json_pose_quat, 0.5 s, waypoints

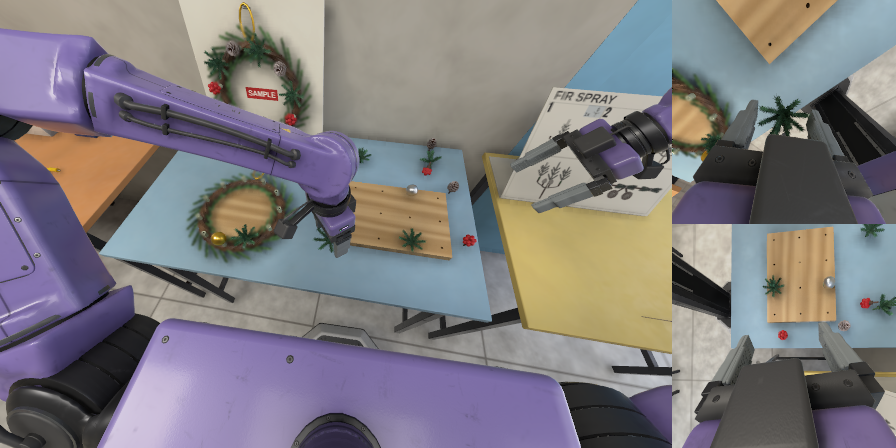R 458 -330 235, -7 57 -82, 99 11 0, 94. L 339 49 146, 0 -1 -100, -79 -61 0, 71. Base. Camera 117 9 571, 51 7 -86, 13 -99 0
{"right": {"position": [0.458, -0.330, 0.235], "rotation": [0.225, -0.636, -0.710, -0.201], "gripper": 0.094}, "left": {"position": [0.339, 0.049, 0.146], "rotation": [0.004, 0.898, -0.439, 0.003], "gripper": 0.071}, "base": [0.000, 0.000, 0.000]}

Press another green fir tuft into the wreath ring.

{"right": {"rotation": [0.225, -0.636, -0.710, -0.200]}, "left": {"position": [0.377, 0.256, 0.145], "rotation": [0.002, 0.924, -0.383, 0.001], "gripper": 0.063}}
